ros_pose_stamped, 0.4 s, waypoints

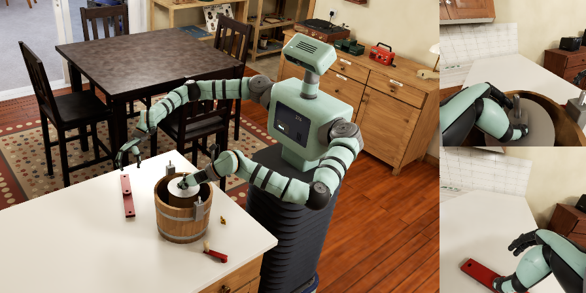R 667 -264 136, 17 54 -82, 95 -31 -1, 50, tips 13 8 104, 20 70 106, 5 70 105. L 591 -2 197, 6 -64 -77, -100 -9 0, 15, tips 13 -19 105, 13 -56 105, 6 -37 53. Base. Camera 1201 908 1087, -53 -64 -55, -80 60 7
right_pose: {position: {x: 0.6673, y: -0.2642, z: 0.1360}, orientation: {x: -0.774, y: -0.560, z: -0.238, w: 0.176}}
right_gripper: {position: 0.0496}
right_thumb: {thumb_x: 0.0131, thumb_y: 0.0081, thumb_z: 0.1045}
right_index: {index_x: 0.0202, index_y: 0.0702, index_z: 0.1056}
right_middle: {middle_x: 0.0051, middle_y: 0.0705, middle_z: 0.1051}
left_pose: {position: {x: 0.5905, y: -0.0022, z: 0.1970}, orientation: {x: 0.693, y: -0.635, z: 0.253, w: 0.230}}
left_gripper: {position: 0.0153}
left_thumb: {thumb_x: 0.0129, thumb_y: -0.0188, thumb_z: 0.1045}
left_index: {index_x: 0.0133, index_y: -0.0562, index_z: 0.1051}
left_middle: {middle_x: 0.0057, middle_y: -0.0372, middle_z: 0.0530}
base: {forward: 0.0000, left: 0.0000, turn_left: 0.000}

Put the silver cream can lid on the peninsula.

right_pose: {position: {x: 0.6515, y: -0.2474, z: 0.1715}, orientation: {x: -0.795, y: -0.548, z: -0.211, w: 0.155}}
right_gripper: {position: 0.0351}
right_thumb: {thumb_x: 0.0132, thumb_y: 0.0156, thumb_z: 0.1045}
right_index: {index_x: 0.0202, index_y: 0.0622, index_z: 0.1057}
right_middle: {middle_x: 0.0056, middle_y: 0.0630, middle_z: 0.1051}
left_pose: {position: {x: 0.5912, y: -0.0020, z: 0.2498}, orientation: {x: 0.693, y: -0.635, z: 0.253, w: 0.230}}
left_gripper: {position: 0.0005}
left_thumb: {thumb_x: 0.0141, thumb_y: -0.0327, thumb_z: 0.1015}
left_index: {index_x: 0.0151, index_y: -0.0430, index_z: 0.1013}
left_middle: {middle_x: 0.0057, middle_y: -0.0373, middle_z: 0.0530}
base: {forward: 0.0001, left: 0.0001, turn_left: 0.000}
